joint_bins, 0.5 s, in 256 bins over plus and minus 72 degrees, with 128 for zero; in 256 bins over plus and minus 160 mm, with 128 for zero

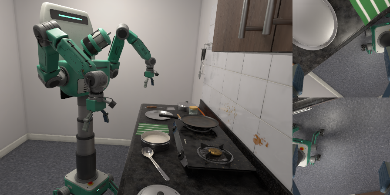R joints 143 23 4 93 -27 -52 6, 532 -421 266, 0 0 -100, 0 -100 0, 116. L joints 157 -13 -40 130 36 -45 -62, 324 438 310, 0 0 -100, 0 -100 0, 116. Torso joints 424. Base. Camera 1130 -1035 612, -48 85 -23, 87 50 5

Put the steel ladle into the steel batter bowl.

128 129 128 128 128 128 127 255 129 127 129 129 128 128 128 255 128 135 160 156
